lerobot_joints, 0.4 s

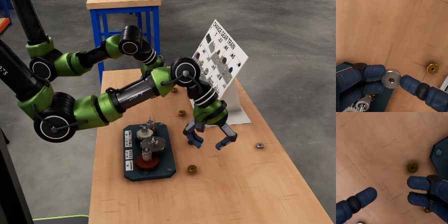R joints -3 21 92 -19 -77 -152, 644 -229 116, 1 0 -100, -89 45 -1, 37, tips 0 -27 129, 12 27 130, -12 27 130. L joints -19 3 112 -22 -81 -150, 515 116 96, 0 1 -100, 97 26 0, 18, tips 0 18 128, 12 -16 131, -12 -17 131. Torso joints 715. Base. Camera 469 -949 698, 7 84 -53, 99 -10 -2
{"right_j1.pos": -2.9, "right_j2.pos": 20.7, "right_j3.pos": 92.5, "right_j4.pos": -19.3, "right_j5.pos": -77.4, "right_j6.pos": -152.1, "right_grip.pos": 29, "right_thumb_x.pos": 0.0, "right_thumb_y.pos": -27.5, "right_thumb_z.pos": 129.2, "right_index_x.pos": 11.5, "right_index_y.pos": 26.8, "right_index_z.pos": 130.3, "right_middle_x.pos": -11.5, "right_middle_y.pos": 26.6, "right_middle_z.pos": 130.1, "left_j1.pos": -18.9, "left_j2.pos": 3.5, "left_j3.pos": 112.4, "left_j4.pos": -21.6, "left_j5.pos": -81.5, "left_j6.pos": -149.8, "left_grip.pos": 14, "left_thumb_x.pos": 0.0, "left_thumb_y.pos": 18.4, "left_thumb_z.pos": 128.3, "left_index_x.pos": 11.5, "left_index_y.pos": -16.2, "left_index_z.pos": 130.7, "left_middle_x.pos": -11.5, "left_middle_y.pos": -17.1, "left_middle_z.pos": 130.7, "t1.pos": 715.2, "forward.pos": 0.0, "left.pos": 0.0, "turn_left.pos": 0.0}

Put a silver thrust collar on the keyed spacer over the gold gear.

{"right_j1.pos": -2.9, "right_j2.pos": 20.7, "right_j3.pos": 92.5, "right_j4.pos": -19.3, "right_j5.pos": -77.4, "right_j6.pos": -152.1, "right_grip.pos": 30, "right_thumb_x.pos": 0.0, "right_thumb_y.pos": -28.0, "right_thumb_z.pos": 129.2, "right_index_x.pos": 11.5, "right_index_y.pos": 27.0, "right_index_z.pos": 130.1, "right_middle_x.pos": -11.5, "right_middle_y.pos": 26.7, "right_middle_z.pos": 130.0, "left_j1.pos": -26.7, "left_j2.pos": 4.7, "left_j3.pos": 112.1, "left_j4.pos": -20.2, "left_j5.pos": -82.0, "left_j6.pos": -151.7, "left_grip.pos": 3, "left_thumb_x.pos": 0.0, "left_thumb_y.pos": 15.2, "left_thumb_z.pos": 126.9, "left_index_x.pos": 11.5, "left_index_y.pos": -13.3, "left_index_z.pos": 129.4, "left_middle_x.pos": -11.5, "left_middle_y.pos": -14.2, "left_middle_z.pos": 129.4, "t1.pos": 715.2, "forward.pos": 0.0, "left.pos": 0.0, "turn_left.pos": 0.0}
